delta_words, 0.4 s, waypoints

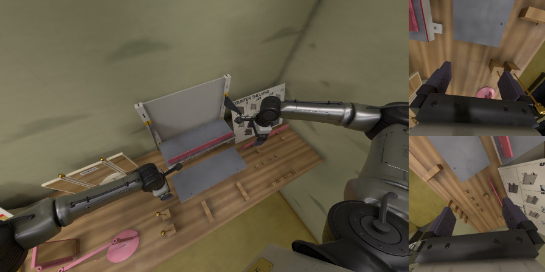R 244 556 359, -3 100 -1, -10 1 99, 94. L -180 651 135, 6 100 3, 45 0 -89, 94. Head -35 58. Camera 839, 0 85 53, 100 0 0

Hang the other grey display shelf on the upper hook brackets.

R right 7 down 157 near 1 ccw 21 tipleft 2 L right 1 down 64 E501500
